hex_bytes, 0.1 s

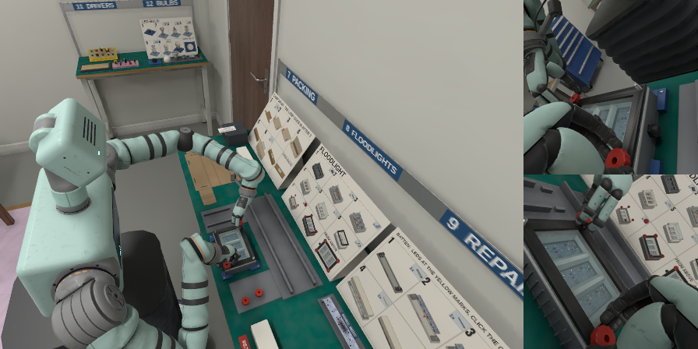R -84 863 509, 1 100 -1, 82 0 58, 25, tips 14 20 105, 18 57 105, 3 57 105. L -54 862 684, 0 100 -1, 34 1 94, 18, tips 13 -25 104, 18 -55 105, 3 -57 105. Base. Camera 920, 3 67 74, 100 -4 0

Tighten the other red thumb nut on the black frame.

7FF7F27FD804801552A1480080080080080080080080C8007F77FF7FE7F87FDAA7F48800800800800800800800800800800800800
